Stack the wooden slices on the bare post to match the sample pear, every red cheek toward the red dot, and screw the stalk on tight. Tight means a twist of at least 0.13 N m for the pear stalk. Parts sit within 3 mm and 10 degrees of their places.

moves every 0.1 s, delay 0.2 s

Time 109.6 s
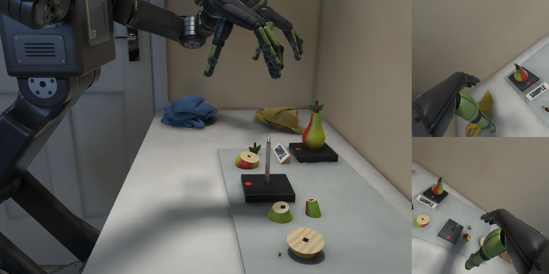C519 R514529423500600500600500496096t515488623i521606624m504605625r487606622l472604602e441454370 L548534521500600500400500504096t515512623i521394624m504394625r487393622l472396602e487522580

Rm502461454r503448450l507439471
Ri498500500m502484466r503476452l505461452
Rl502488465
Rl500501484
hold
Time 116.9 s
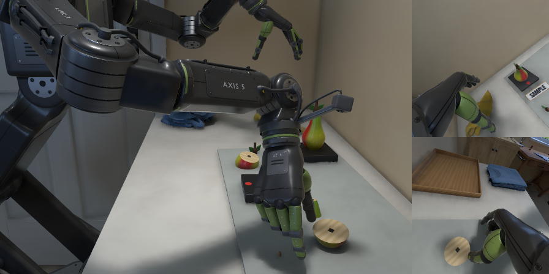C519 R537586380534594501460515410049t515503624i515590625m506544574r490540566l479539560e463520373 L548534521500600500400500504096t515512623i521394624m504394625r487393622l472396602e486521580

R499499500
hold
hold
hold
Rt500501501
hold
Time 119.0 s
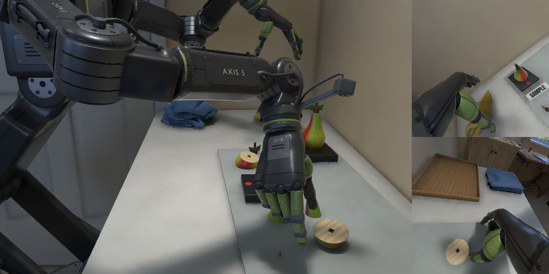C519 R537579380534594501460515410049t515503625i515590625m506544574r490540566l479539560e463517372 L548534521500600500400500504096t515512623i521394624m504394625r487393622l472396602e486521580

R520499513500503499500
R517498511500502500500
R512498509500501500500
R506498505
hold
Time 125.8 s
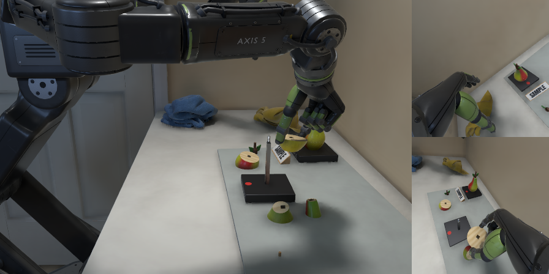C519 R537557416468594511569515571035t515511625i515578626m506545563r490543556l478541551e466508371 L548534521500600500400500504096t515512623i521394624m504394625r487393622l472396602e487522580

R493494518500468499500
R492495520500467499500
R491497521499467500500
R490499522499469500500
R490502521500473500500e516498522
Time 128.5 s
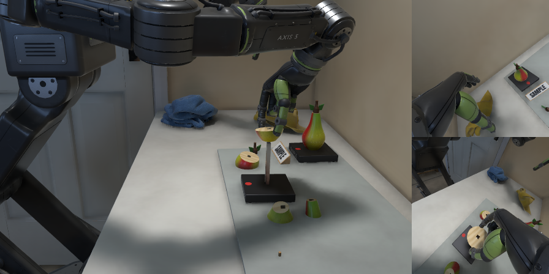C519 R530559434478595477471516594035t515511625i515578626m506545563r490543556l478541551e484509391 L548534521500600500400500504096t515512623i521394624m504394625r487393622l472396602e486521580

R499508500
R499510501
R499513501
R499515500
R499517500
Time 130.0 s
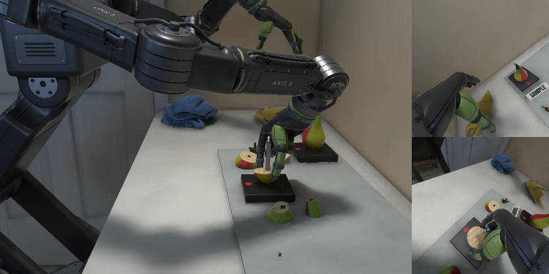C519 R530582434478595477471516594035t515511624i515578626m506545563r490543556l478541551e483519396 L548534522500600500400500504096t515512623i521394624m504394625r487393622l472396602e486521580

hold
hold
Rt500506500i500494500
Rt499500500i500499500
Rt500498500i500502500
Rt500496500i500504500
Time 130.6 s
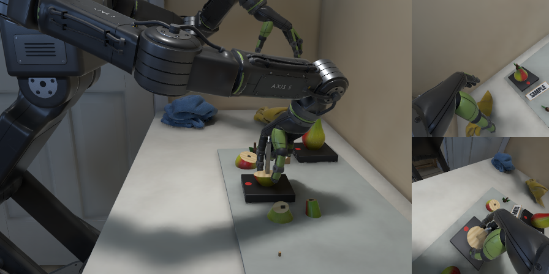C519 R530583434478595477471516594036t515511625i515578626m506545563r490543556l478541551e483520396 L548534522500600500400500504096t515512623i521394624m504394625r487393622l472396602e486521580

Rt500490500i500512500m500499503r500499502l500499501
Rm500499506r500496503l501497503
Rt500497500m500500506r500499505l500498505
Rm500500506r500499503
Rm500500505r500501505l500500502
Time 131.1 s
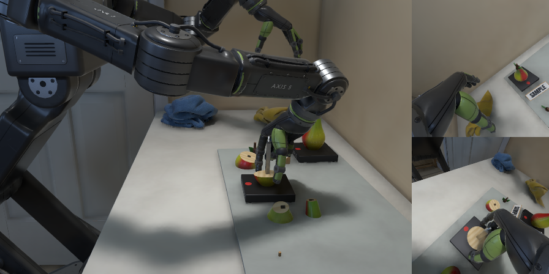C519 R530583434478595477471516594050t515501625i515589626m506544566r490541557l478540552e483520396 L548534522500600500400500504096t515512623i521394624m504394625r487393622l472396602e486521580

Rl501500502
Rm500500502
Rr500500502l500500502
Rl500500502
Rr500499501
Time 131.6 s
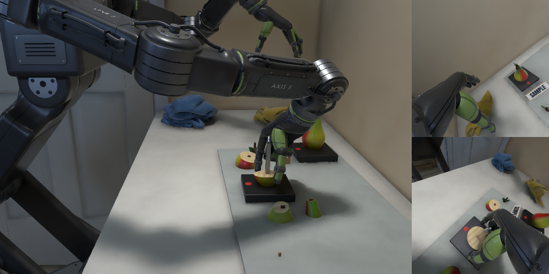C519 R530583434478595477471516594050t515502625i515591626m506544574r490541565l479539558e483520396 L548534522500600500400500504096t515512623i521394624m504394625r487393622l472396602e486521580

Rr500499501
Rl500500501
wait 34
R499491500
R498477500
R499462500500502501500
R500451500501504502500
R499451510502506503500
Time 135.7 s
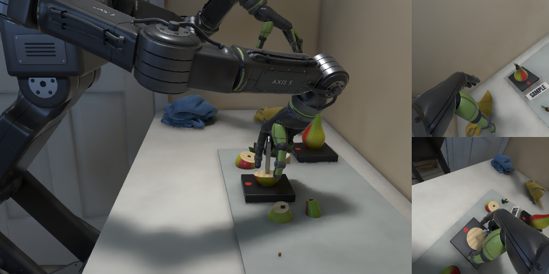C519 R530581434478595477471516594050t515502625i515591626m506544574r490540566l478539560e483519395 L548534522500600500400500504096t515512623i521394624m504394625r487393622l472396602e486522580

R496460525503508505500i500499500e506486504
R494477540504509506500e508494510
R494496548504510506500
R493515548505511506500
R494530542505511506500
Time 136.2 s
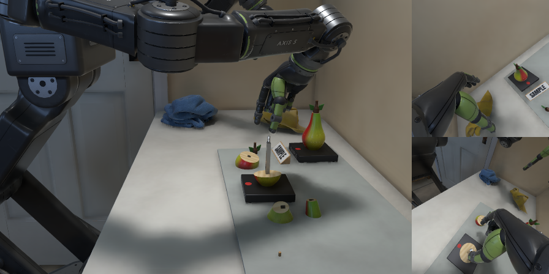C519 R529559441471594483480511597050t515502625i515591626m506544574r490540566l478539560e485511394 L548534521500600500400500504096t515512623i521394624m504394625r487393622l472396602e486522580

R495539533505509505500
R496539525504508503500
R496533520503506502500
R497525515502504501500
R498515510e500506508
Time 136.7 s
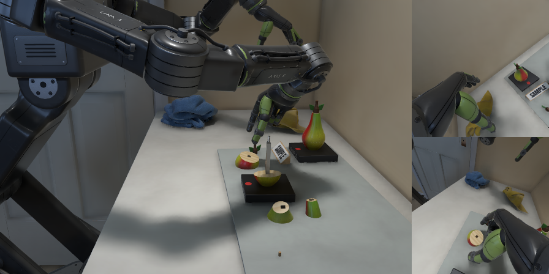C519 R526574465459591498499502600050t515502625i515590626m506544574r490540566l478539560e486523403 L548534522500600500400500504096t515512623i521394624m504394625r487393622l472396602e487522580

R498506504e501500504
hold
hold
hold
hold
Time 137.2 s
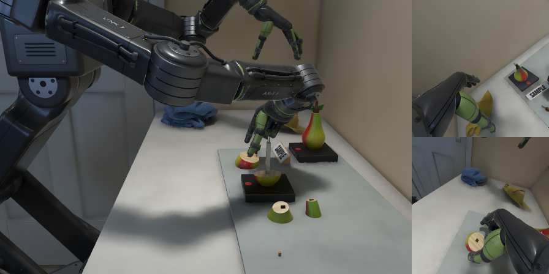C519 R525581470458591501502500600050t515502625i515590626m506544574r490540566l478539560e485527406 L548534522500600500400500504096t515512623i521394624m504394625r487393622l472396602e486521580

R499509500500499500500
R499519500
R498521500500499500500
R499516499
R499509499
R499503500
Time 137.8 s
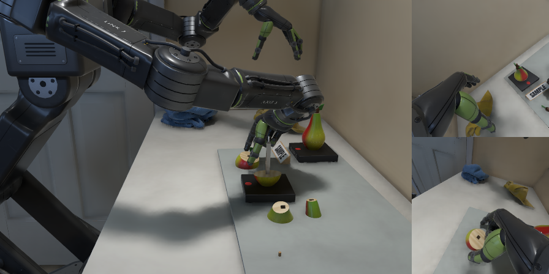C519 R525588470457590501501500600050t515502625i515590626m506544574r490540566l478539560e485530409 L548534522500600500400500504096t515512623i521394624m504394625r487393622l472396602e486522580

hold
hold
hold
R499499499t500504500i500497500
hold
hold
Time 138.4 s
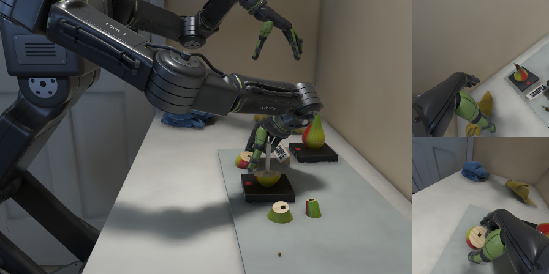C519 R525591470457590500501500600050t515502625i515590626m506544574r490540566l478539560e485531410 L548534522500600500400500504096t515512623i521394624m504394625r487393622l472396602e486522580

Rt500503500i500497500
Rt500503500
Rt500503500i500497500
Rt500503500i500497500
Rt500503500i500497500
Rt500503500i500497500
Rt500503500i500497500
Rt500503500i500496500
Rt501500500i500500499
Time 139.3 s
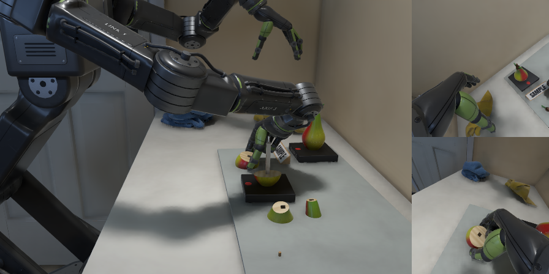C519 R525591470457590500501500600037t515511625i515582626m506544574r490540566l478539560e485531410 L548534522500600500400500504096t515512623i521394624m504394625r487393622l472396602e486522580

Rt501506499i501494499m500500499r500500499l501500499
Rt501513499i501487499m500500497r500500497l501500497
Rt500517498i501483498
Rm500500497r500500497l501500497
Rt501519497i502482497m500500497r500500497l501500497
R499499500m500500497
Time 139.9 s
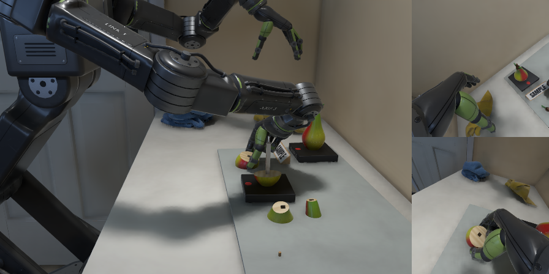C519 R525591470457590500501500600034t515513624i515580625m506544572r490540563l479539557e485531410 L548534522500600500400500504096t515512623i521394624m504394625r487393622l472396602e486522580

R499493499500501500500m500500497r500500497l500500498
R499483497500503500500m500500497l500500498
R500471490500510498500m500500497r500501497l500501498
R501463482500520497500e484486453
R501461475500528496500m500500497l500501499e477482445
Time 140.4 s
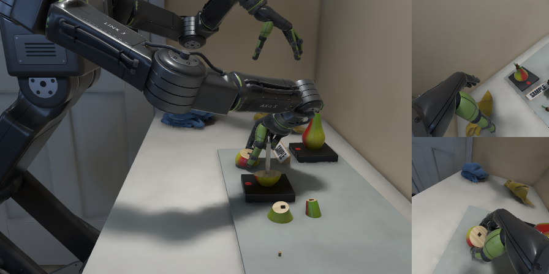C519 R525589470457590501502500600033t515513624i515580625m506544567r490540560l479539554e484530408 L548534522500600500400500504096t515512623i521394624m504394625r487393622l472396602e486522580

R501463473499531496500m500501498r499501499l500501499
R501465474499532496500
R501468476498532496500
R501469474498532497500r500501499l500501499
R500470472498532497500
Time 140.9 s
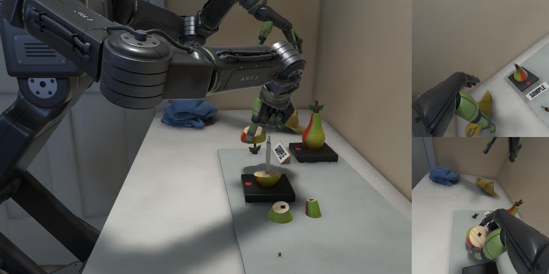C519 R526569458470594518550499587034t515513624i515580625m506545563r490541557l479541552e472521381 L548534521500600500400500504096t515512623i521394624m504394625r487393622l472396602e486522580

R501476469497531498500
R503486465497528499500
R504494466497523499500
R503500473498515499500
R502503483499508500500
